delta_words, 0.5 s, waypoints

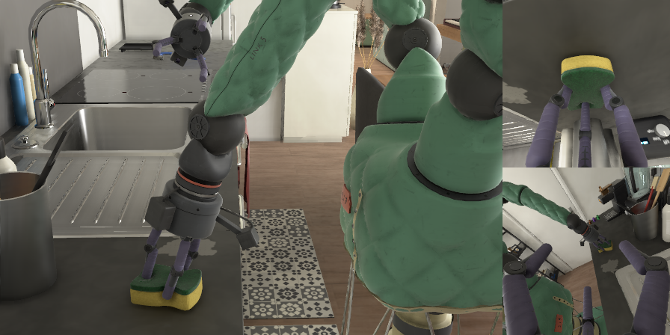R -121 175 1059, 3 16 -99, -100 -2 -3, 102. L -122 442 702, -32 95 -3, 27 6 -96, 45. Camera 472, 0 36 93, 100 -1 0

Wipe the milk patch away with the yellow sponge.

R right 0 tipaway 0 L right 0 tipaway 0 close 3
